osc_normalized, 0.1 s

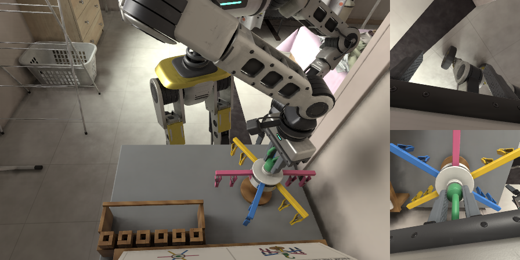R 459 -35 949, 0 0 -100, -99 15 0, 26. L 218 250 642, 0 0 -100, 26 -97 0, 110. Base. Camera 642 -372 1405, -57 34 -74, 43 90 7

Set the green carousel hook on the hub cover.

[0.000, 0.001, 0.019, 0.000, 0.000, 0.000, 1.00, 0.000, 0.000, 0.000, 0.000, 0.000, 0.000, -1.00, 0.000, 0.000, 0.000]
